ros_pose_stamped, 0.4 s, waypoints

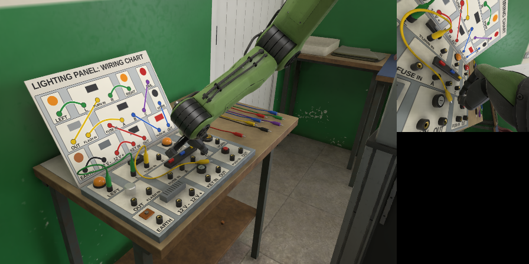R 170 -469 890, -55 12 -82, -29 -95 5, 0, tips 16 40 122, 17 53 122, 6 44 72, -10 40 64. Camera 708 28 1332, -64 -61 -47, -70 72 1
pose: {position: {x: 0.1697, y: -0.4688, z: 0.8905}, orientation: {x: -0.943, y: 0.150, z: 0.296, w: 0.019}}
gripper: {position: 0.0000}
thumb: {thumb_x: 0.0161, thumb_y: 0.0396, thumb_z: 0.1217}
index: {index_x: 0.0169, index_y: 0.0533, index_z: 0.1223}
middle: {middle_x: 0.0064, middle_y: 0.0435, middle_z: 0.0723}
ring: {ring_x: -0.0099, ring_y: 0.0403, ring_z: 0.0638}

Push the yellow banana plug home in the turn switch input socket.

pose: {position: {x: 0.1688, y: -0.4674, z: 0.8719}, orientation: {x: -0.931, y: 0.158, z: 0.326, w: 0.046}}
gripper: {position: 0.0076}
thumb: {thumb_x: 0.0157, thumb_y: 0.0302, thumb_z: 0.1247}
index: {index_x: 0.0155, index_y: 0.0628, index_z: 0.1256}
middle: {middle_x: 0.0056, middle_y: 0.0435, middle_z: 0.0739}
ring: {ring_x: -0.0099, ring_y: 0.0408, ring_z: 0.0656}
